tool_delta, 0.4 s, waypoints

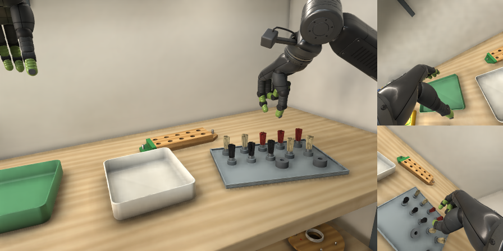R 189 187 608, 0 100 0, -39 0 92, 19, tips 15 24 125, 15 72 125, 6 43 74, -10 40 66, -22 39 60. L -279 34 460, 0 100 0, 56 0 -83, 96, tips 15 12 123, 21 -106 124, 4 -106 125, -13 -107 122, -28 -104 102. Camera 322, -2 33 94, 100 7 0

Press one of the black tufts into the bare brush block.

R509494539500500501490t500503500i500495500m500500499r500500499l501500500 L500500500
